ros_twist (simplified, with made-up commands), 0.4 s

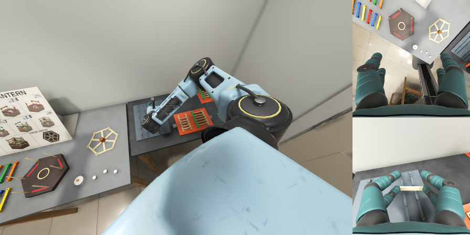R 507 -306 870, 64 -62 -45, -70 -72 0, 37, tips 19 -28 130, 19 25 130, -19 33 131, -19 -32 131. L 533 249 1180, 0 0 -100, 0 -100 0, 112, tips 19 66 131, 19 -66 131, -19 -66 131, -19 66 131. Base. Head -47 57. Camera 102 -51 1432, 38 -40 -84, -73 -69 0

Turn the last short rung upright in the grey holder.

right_twist: {linear: {x: -0.004, y: 0.007, z: -0.028}, angular: {x: -0.19, y: -0.26, z: 0.19}}
right_gripper: {position: 0.037}
right_thumb: {thumb_x: 0.000, thumb_y: 0.000, thumb_z: 0.000}
right_index: {index_x: 0.000, index_y: 0.000, index_z: 0.000}
right_middle: {middle_x: 0.000, middle_y: 0.000, middle_z: 0.000}
right_ring: {ring_x: 0.000, ring_y: 0.000, ring_z: 0.000}
left_twist: {linear: {x: 0.000, y: 0.000, z: 0.000}, angular: {x: 0.00, y: 0.00, z: 0.00}}
left_gripper: {position: 0.112}
left_thumb: {thumb_x: 0.000, thumb_y: 0.000, thumb_z: 0.000}
left_index: {index_x: 0.000, index_y: 0.000, index_z: 0.000}
left_middle: {middle_x: 0.000, middle_y: 0.000, middle_z: 0.000}
left_ring: {ring_x: 0.000, ring_y: 0.000, ring_z: 0.000}
cmd_vel: {linear: {x: 0.000, y: 0.000}, angular: {z: 0.000}}
head: {pan: 0.00, tilt: 0.00}
